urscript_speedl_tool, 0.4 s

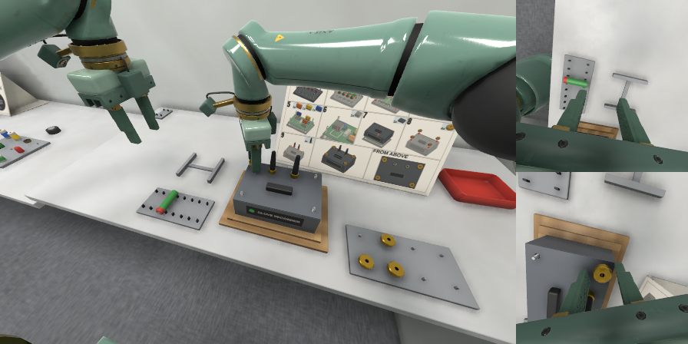R -9 273 314, 1 100 0, -19 0 98, 37. L -242 194 321, 0 100 0, 27 0 96, 45. Base. Camera 1186, 0 70 71, 100 0 0

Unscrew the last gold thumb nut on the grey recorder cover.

speedl(in_tool([0.000, 0.001, -0.001, 0.01, 0.00, 1.17]), a=5) # right
rq_move(168) # right
speedl(in_tool([0.000, 0.000, 0.000, 0.00, 0.00, 0.00]), a=5) # left
rq_move(151) # left
set_base([0.000, 0.000, 0.000])
